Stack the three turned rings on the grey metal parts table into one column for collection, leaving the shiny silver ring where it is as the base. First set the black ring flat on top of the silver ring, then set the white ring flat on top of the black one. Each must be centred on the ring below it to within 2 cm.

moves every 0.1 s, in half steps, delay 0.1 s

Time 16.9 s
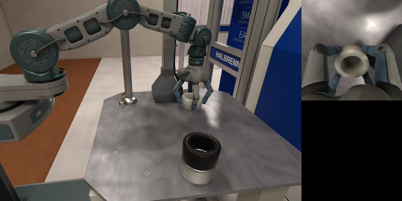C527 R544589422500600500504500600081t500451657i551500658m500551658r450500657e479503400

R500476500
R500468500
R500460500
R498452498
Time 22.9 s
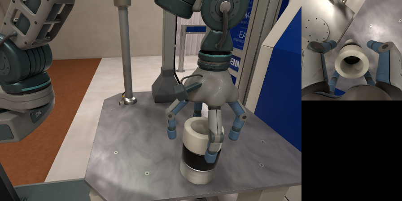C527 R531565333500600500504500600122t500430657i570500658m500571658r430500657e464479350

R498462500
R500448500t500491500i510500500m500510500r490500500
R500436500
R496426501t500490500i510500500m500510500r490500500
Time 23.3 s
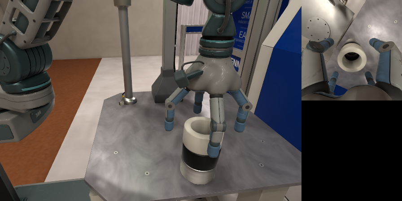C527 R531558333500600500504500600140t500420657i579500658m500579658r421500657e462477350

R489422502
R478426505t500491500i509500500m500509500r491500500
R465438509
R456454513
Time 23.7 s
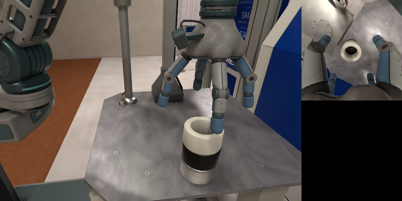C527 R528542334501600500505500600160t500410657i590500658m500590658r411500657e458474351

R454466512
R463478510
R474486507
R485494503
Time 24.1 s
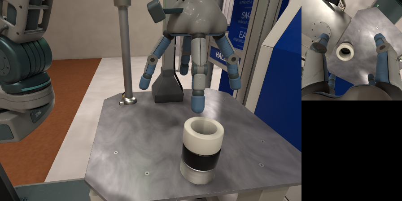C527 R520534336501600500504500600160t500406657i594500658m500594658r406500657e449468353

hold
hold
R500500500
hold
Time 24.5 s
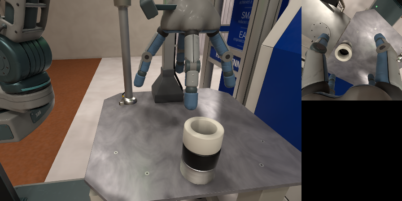C527 R518534336500600500504500600160t500406657i594500658m500594658r406500657e447467354

hold
hold
hold
hold
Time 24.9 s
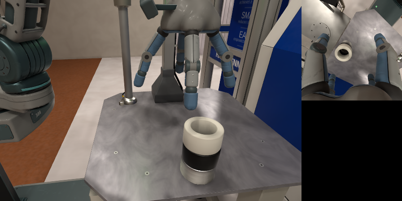C527 R518534336500600500504500600160t500406657i594500658m500594658r406500657e447467354

hold
hold
hold
hold
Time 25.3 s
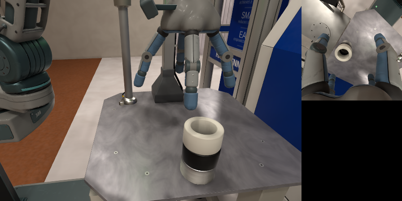C527 R518534336500600500504500600160t500406657i594500658m500594658r406500657e447467354

done
